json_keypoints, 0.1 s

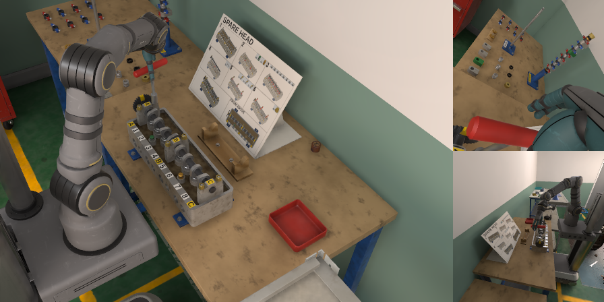R 396 345 280, 0 0 -100, 40 92 0, 81, tips 13 -9 104, 18 87 105, 3 88 105. Base. Camera -53 -719 1101, 39 58 -72, 84 -54 2
{"arm": {"points": [396.5, 345.2, 400.2, 376.1, 299.3, 280.2, 416.2, 391.5, 280.3], "thumb": [12.5, -8.6, 103.8], "index": [17.5, 87.2, 104.9], "middle": [3.2, 87.6, 105.5]}, "base": [0.0, 0.0, 0.000]}

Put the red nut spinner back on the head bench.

{"arm": {"points": [396.1, 346.3, 418.7, 377.6, 305.9, 299.1, 412.9, 385.1, 298.3], "thumb": [12.5, 2.3, 104.8], "index": [17.5, 76.2, 105.9], "middle": [3.2, 76.6, 105.5]}}
